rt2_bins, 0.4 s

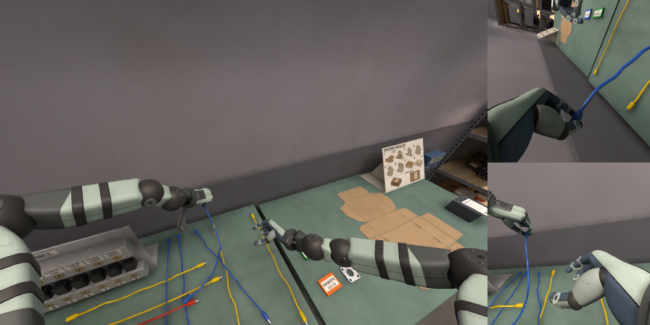R 480 0 1032, -15 83 -53, 98 18 0, 29, tips 12 11 105, 12 68 106, 5 37 62, -9 34 56. L 566 220 1082, 43 31 -85, -57 82 1, 3, tips 14 -28 104, 15 -49 105, 5 -38 53, -9 -37 47. Base. Camera 143 10 1595, 81 9 -58, 11 -99 0

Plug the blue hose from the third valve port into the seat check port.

0 128 128 128 128 128 128 165 128 128 128 128 128 128 128 128 128 128 128 128 126 130 130 128 127 127 255 128 128 128 128 128 128 128 128 128 128 128 128 128 128 128
